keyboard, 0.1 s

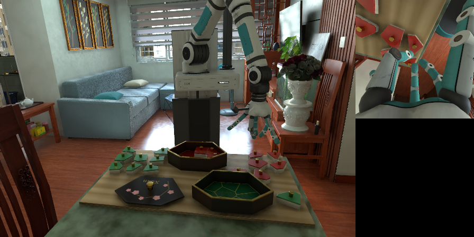R 316 388 934, 0 100 0, 71 0 70, 20, tips 0 -18 147, 111 -36 131, 11 15 147, -11 15 147, -104 -34 137. Base. Camera 514, -1 31 95, 100 5 0

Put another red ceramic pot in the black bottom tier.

> f16
